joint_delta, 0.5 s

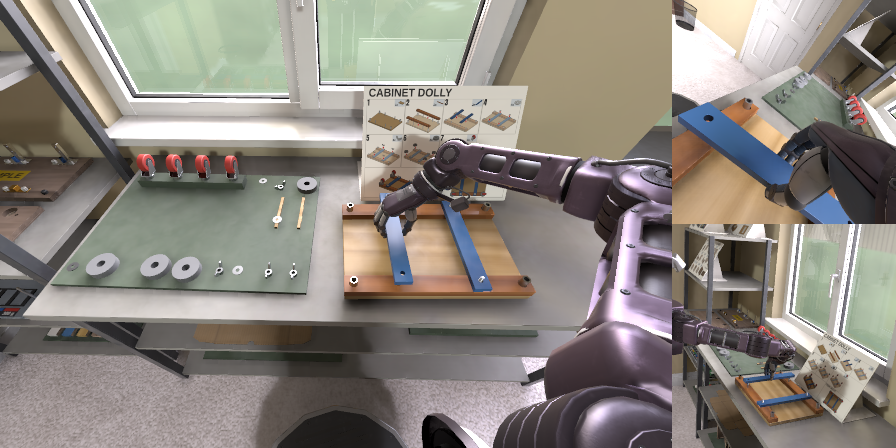R joints 89 63 -107 87 128 -58 -66, 468 -250 80, -11 2 -99, 25 97 -1, 30, tips 11 16 104, 18 59 105, 4 59 106, -10 60 102, -23 54 91. Torso joints 577. Base. Head -15 49. Camera 126 -23 555, 63 -17 -75, -26 -97 0

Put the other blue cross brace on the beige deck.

R488502504497508508491485t503526492i500486496m500491497r500497499l500500500 B500500500 E501500
